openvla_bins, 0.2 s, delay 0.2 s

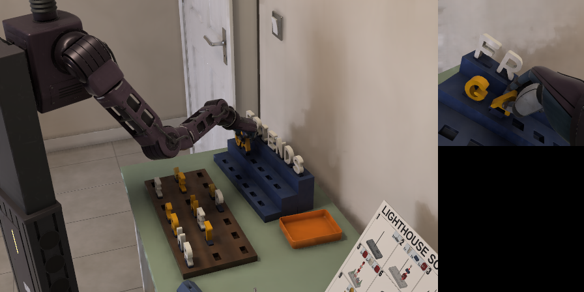R 91 -19 1963, 9 74 67, 91 -33 24, 5, tips 12 31 104, 19 48 105, 6 49 105, -9 36 47, -18 35 43. Base. Camera 1063, -4 -87 -48

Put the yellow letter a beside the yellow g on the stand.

128 128 128 127 132 128 0 128 128 128 128 128 128 128 128 128 128 128 128 128 128 128 128 128 128
